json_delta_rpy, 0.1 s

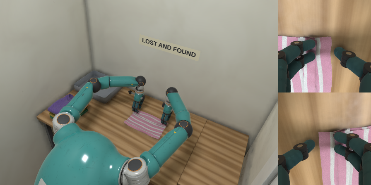R 634 -109 826, -6 0 -100, -100 -1 6, 31, tips 0 -25 145, 12 23 147, -12 23 147. L 617 113 824, -6 0 -100, 100 4 -6, 30, tips 0 24 145, 12 -23 147, -12 -23 146. Base. Camera -332 -502 1885, 65 42 -63, 57 -82 4

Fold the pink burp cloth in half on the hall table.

{"right": {"position": {"x": 6.1, "y": 0.4, "z": 0.4}, "rotation": {"roll": -0.2, "pitch": -0.9, "yaw": 0.0}, "grip": 0.25}, "left": {"position": {"x": 5.7, "y": 0.1, "z": -0.3}, "rotation": {"roll": -0.4, "pitch": -1.0, "yaw": 0.0}}}
